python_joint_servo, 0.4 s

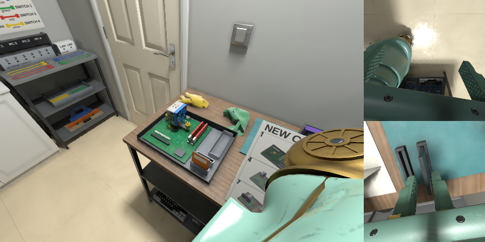R joints 55 140 -116 94 -59 49 -101, -75 -667 135, 1 0 -100, 23 -97 0, 22. L joints 53 127 -63 127 127 -80 -63, 221 520 218, 1 0 -100, 100 0 1, 110. Torso joints 344. Base. Head -41 43. Camera 125 -54 566, 55 -48 -68, -66 -75 0
right.servo_j([0.958, 2.444, -2.016, 1.639, -1.028, 0.861, -1.763])
right.gripper.move(0.022)
left.servo_j([0.933, 2.213, -1.102, 2.217, 2.219, -1.399, -1.108])
left.gripper.move(0.110)
torso.move(0.344)
base.move(0.000, 0.000, 0.000)
head.move(-0.720, 0.749)

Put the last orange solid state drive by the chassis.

right.servo_j([1.052, 2.371, -2.134, 1.575, -1.028, 0.786, -1.756])
